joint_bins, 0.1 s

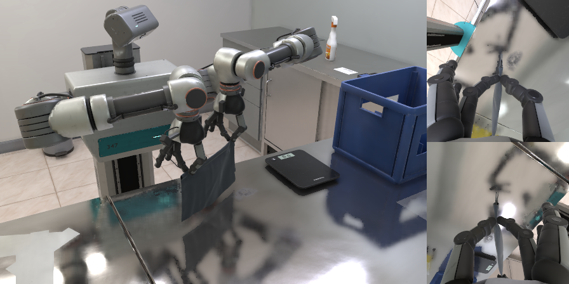R joints 108 9 -87 86 -72 98 46, 456 34 180, -2 -1 -100, -85 -53 2, 0, tips 0 -12 145, 23 82 144, 0 5 147, -23 82 144. L joints 131 54 -109 127 -61 90 101, 335 227 179, -3 2 -100, 85 53 -2, 0, tips 0 13 144, 23 -78 145, 0 -3 147, -23 -77 145. Torso joints 633. Base. Camera 1339 -337 730, -80 40 -44, 46 89 -1

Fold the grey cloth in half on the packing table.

127 132 129 131 127 129 116 0 128 128 128 128 128 128 128 128 128 128 128 128 128 118 129 130 131 120 149 0 128 128 128 128 128 128 128 128 128 128 128 128 128 128 128 128
